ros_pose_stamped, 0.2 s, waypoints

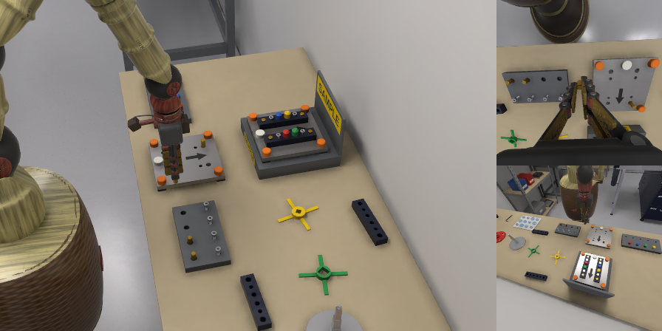R 408 169 109, 1 -1 -100, 0 100 -1, 9. Base. Camera 308 -1055 1298, 17 70 -69, 97 -23 0
pose: {position: {x: 0.4082, y: 0.1688, z: 0.1093}, orientation: {x: -0.002, y: 1.000, z: -0.005, w: 0.005}}
gripper: {position: 0.0086}
base: {forward: 0.0000, left: 0.0000, turn_left: 0.000}

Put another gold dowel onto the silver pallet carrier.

pose: {position: {x: 0.4038, y: 0.2230, z: 0.1085}, orientation: {x: -0.001, y: 1.000, z: 0.001, w: 0.003}}
gripper: {position: 0.0000}
base: {forward: 0.0000, left: -0.0001, turn_left: 0.000}
